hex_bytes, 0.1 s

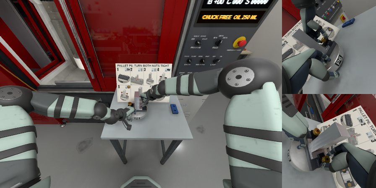R 24 482 418, 1 100 0, -50 1 87, 12, tips 13 22 105, 13 57 106, 5 36 63, -9 33 56. L -53 530 345, 17 98 12, -45 19 -87, 26, tips 13 -13 104, 13 -66 105, 5 -37 62, -8 -34 55. Base. Head 0 43. Camera 1480, 0 69 73, 100 0 0

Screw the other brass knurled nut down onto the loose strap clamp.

800800800800800800FFF82692476B8366DF75F8018017E58038017E5800800800800800800DE3800800800800800800800800800800800800800800800800800
